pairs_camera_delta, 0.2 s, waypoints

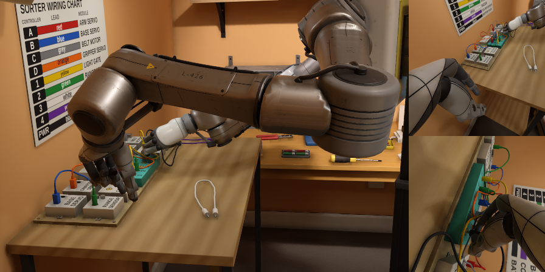R -178 49 1573, -69 39 61, -58 22 -79, 0, tips 18 40 122, 19 61 123, 7 49 67, -11 46 60. L -138 96 899, 30 83 47, 62 20 -76, 10, tips 15 -32 134, 16 -70 135, 7 -47 80, -11 -43 71. Base. Camera 545, -4 -96 -28

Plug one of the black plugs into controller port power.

R: position x=+0 y=+3 z=+1 rotation rx=-0.5 ry=+0.1 rz=-0.2 thumb thumb_x=+4 thumb_y=+29 thumb_z=-15 index index_x=+6 index_y=-26 index_z=-18 middle middle_x=+0 middle_y=+1 middle_z=-1 ring ring_x=+0 ring_y=+0 ring_z=+0 | L: position x=+0 y=+0 z=+0 rotation rx=-0.2 ry=+0.2 rz=-0.1 grip=+1 thumb thumb_x=+0 thumb_y=+0 thumb_z=+0 index index_x=+0 index_y=+0 index_z=+0 middle middle_x=+0 middle_y=+1 middle_z=+0 ring ring_x=+0 ring_y=+0 ring_z=+1 | base forward=+0 left=+1 turn_left=+0.0
